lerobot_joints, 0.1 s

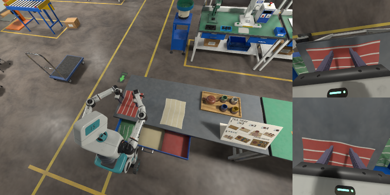R joints 94 8 -99 45 -79 85 -56, 612 -93 850, 0 5 -100, -100 -3 0, 67. L joints 97 14 -106 52 -73 81 -52, 606 125 850, 0 -5 -100, 100 4 0, 67. Torso joints 281. Base. Camera -67 -536 2284, 47 22 -85, 30 -95 -8
{"right_j1.pos": 93.8, "right_j2.pos": 8.4, "right_j3.pos": -98.9, "right_j4.pos": 45.1, "right_j5.pos": -79.0, "right_j6.pos": 85.3, "right_j7.pos": -55.9, "right_grip.pos": 52, "left_j1.pos": 97.3, "left_j2.pos": 14.3, "left_j3.pos": -106.2, "left_j4.pos": 52.4, "left_j5.pos": -73.3, "left_j6.pos": 81.4, "left_j7.pos": -51.8, "left_grip.pos": 52, "t1.pos": 281.4, "forward.pos": 0.0, "left.pos": 0.0, "turn_left.pos": 0.0}

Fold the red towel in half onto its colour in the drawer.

{"right_j1.pos": 92.0, "right_j2.pos": 5.4, "right_j3.pos": -99.1, "right_j4.pos": 38.6, "right_j5.pos": -79.4, "right_j6.pos": 84.4, "right_j7.pos": -59.2, "right_grip.pos": 52, "left_j1.pos": 95.4, "left_j2.pos": 11.9, "left_j3.pos": -106.2, "left_j4.pos": 47.4, "left_j5.pos": -73.7, "left_j6.pos": 80.7, "left_j7.pos": -54.3, "left_grip.pos": 52, "t1.pos": 281.4, "forward.pos": -0.3, "left.pos": 0.0, "turn_left.pos": 0.0}
